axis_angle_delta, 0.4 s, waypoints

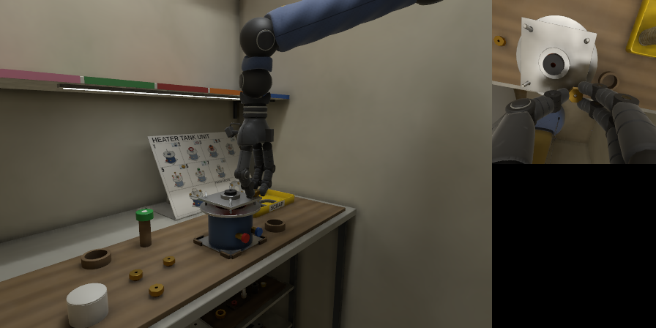R 833 -240 156, 0 0 -100, 14 -99 0, 12, tips 0 -19 176, 15 16 177, -15 16 178. Base. Camera 369 310 344, 66 -73 -17, -74 -67 1

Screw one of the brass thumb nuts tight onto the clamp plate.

position: 0.2 -0.1 -0.1; rotation: 0.00 0.00 -1.00 42.3; gripper: 0.0; thumb: 0.0 1.7 -0.8; index: 0.0 -1.4 -0.6; middle: 0.0 -1.3 -0.5
base: 0.0 0.0 0.0
